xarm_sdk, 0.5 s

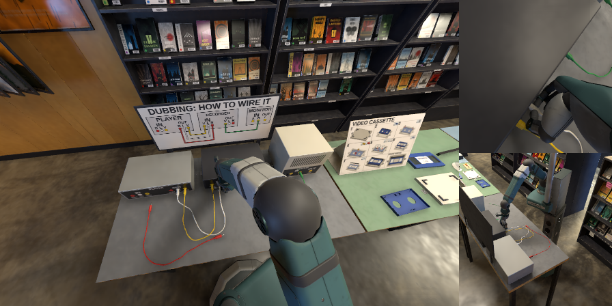R 115 547 28, -54 29 -79, 72 -35 -61, 1, tips 16 35 106, 19 56 108, 6 45 63. Base. Head 57 51. Camera -19 236 750, 34 52 -78, 84 -54 0
arm.set_servo_cartesian([115.3, 546.7, 28.2, -142.6, -1.1, 63.3])
arm.set_gripper_position(7)
arm.move_thumb(16.4, 34.6, 105.9)
arm.move_index(18.5, 56.0, 107.9)
arm.move_middle(6.3, 44.6, 63.2)
base.move(0.0, 0.0, 0.0)
head.move(57.2, 51.5)

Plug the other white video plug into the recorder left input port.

arm.set_servo_cartesian([116.2, 549.3, 30.7, -141.9, -3.4, 62.1])
arm.set_gripper_position(0)
arm.move_thumb(17.6, 40.9, 103.1)
arm.move_index(20.5, 48.0, 103.9)
arm.move_middle(6.3, 44.6, 63.1)
